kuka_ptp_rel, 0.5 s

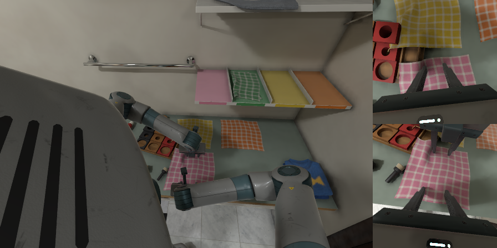R joints 69 -2 -121 115 22 -81 105, 423 151 20, 49 29 -82, 50 -86 0, 64. L joints 71 39 -106 110 44 -78 114, 584 235 18, 32 19 -93, 50 -86 -1, 52. Torso joints 754. Base. Camera 110 -83 834, 57 43 -71, 58 -82 -3

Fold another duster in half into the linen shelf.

R: PTP_REL {A1 -0.36, A2 0.11, A3 -0.18, A4 -0.71, A5 -0.31, A6 0.60, A7 -0.23}
L: PTP_REL {A1 -0.55, A2 -0.25, A3 -0.05, A4 -0.72, A5 -0.39, A6 0.45, A7 -0.09}
